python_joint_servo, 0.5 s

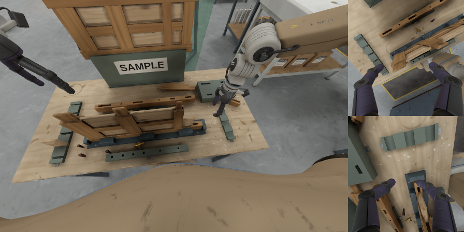R joints 107 35 -123 110 -59 6 -3, 378 -248 128, -2 9 -100, -97 25 4, 47, tips 0 -32 146, 0 32 147. L joints 148 40 -127 108 -74 41 -144, 379 301 361, 2 -11 -99, -43 -90 9, 103, tips 0 60 146, 0 -60 147. Torso joints 515. Base. Camera 103 -8 607, 48 -7 -88, -13 -99 0
right.servo_j([1.873, 0.620, -2.154, 1.924, -1.023, 0.109, -0.051])
right.gripper.move(0.047)
right.move_thumb(0.000, -0.032, 0.146)
right.move_index(0.000, 0.032, 0.147)
left.servo_j([2.575, 0.700, -2.224, 1.884, -1.286, 0.710, -2.510])
left.gripper.move(0.103)
left.move_thumb(0.000, 0.060, 0.146)
left.move_index(0.000, -0.060, 0.147)
torso.move(0.515)
base.move(0.000, 0.000, 0.000)

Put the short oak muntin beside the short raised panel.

right.servo_j([1.778, 0.765, -2.191, 1.565, -1.048, 0.160, -0.344])
left.servo_j([2.573, 0.700, -2.224, 1.885, -1.285, 0.709, -2.509])
torso.move(0.516)
